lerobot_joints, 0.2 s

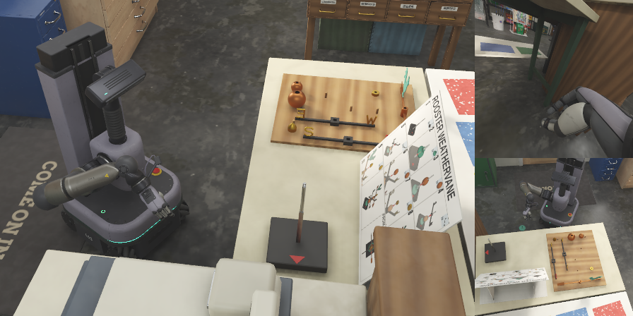R joints 151 58 66 103 -83 -75 82, 504 -166 568, 23 41 -88, 88 -47 1, 3, tips 12 28 104, 13 51 105, 5 36 62, -8 34 55. Torso joints 78. Base. Camera 1358 -885 1799, -46 57 -67, 78 62 -1
{"j1.pos": 151.1, "j2.pos": 58.0, "j3.pos": 66.0, "j4.pos": 103.1, "j5.pos": -82.6, "j6.pos": -75.3, "j7.pos": 81.6, "grip.pos": 4, "thumb_x.pos": 12.2, "thumb_y.pos": 28.0, "thumb_z.pos": 104.2, "index_x.pos": 13.1, "index_y.pos": 50.7, "index_z.pos": 104.9, "middle_x.pos": 5.4, "middle_y.pos": 36.3, "middle_z.pos": 61.7, "ring_x.pos": -8.3, "ring_y.pos": 34.1, "ring_z.pos": 55.0, "t1.pos": 78.2, "forward.pos": 0.0, "left.pos": 0.0, "turn_left.pos": 0.0}

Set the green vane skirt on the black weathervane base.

{"j1.pos": 149.9, "j2.pos": 73.0, "j3.pos": 63.4, "j4.pos": 113.1, "j5.pos": -83.5, "j6.pos": -71.3, "j7.pos": 70.5, "grip.pos": 11, "thumb_x.pos": 12.7, "thumb_y.pos": 23.1, "thumb_z.pos": 104.2, "index_x.pos": 12.6, "index_y.pos": 55.1, "index_z.pos": 104.9, "middle_x.pos": 5.4, "middle_y.pos": 36.3, "middle_z.pos": 62.3, "ring_x.pos": -8.3, "ring_y.pos": 34.2, "ring_z.pos": 55.3, "t1.pos": 78.1, "forward.pos": -0.1, "left.pos": 0.1, "turn_left.pos": 0.0}
